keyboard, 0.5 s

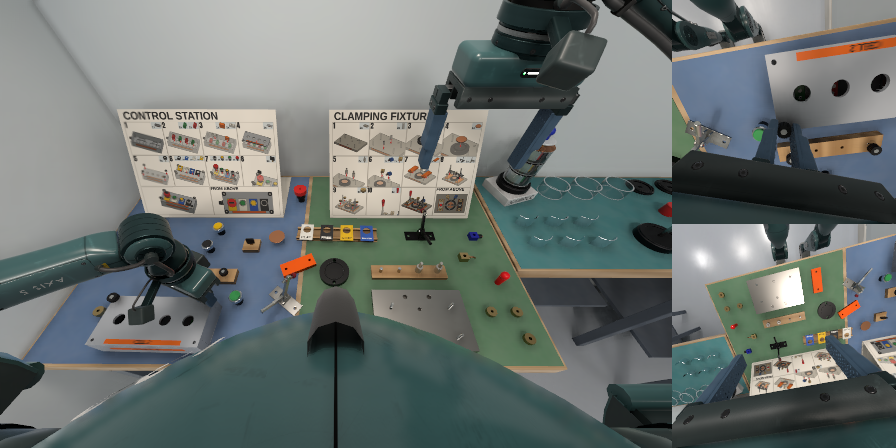R 176 190 271, 0 100 0, -100 0 0, 110. L -275 498 213, 0 100 0, -93 0 38, 18. Base. Head 0 50. Camera 1430, 0 77 64, 100 0 0

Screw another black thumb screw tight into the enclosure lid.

L> d1 f2 q43 z15
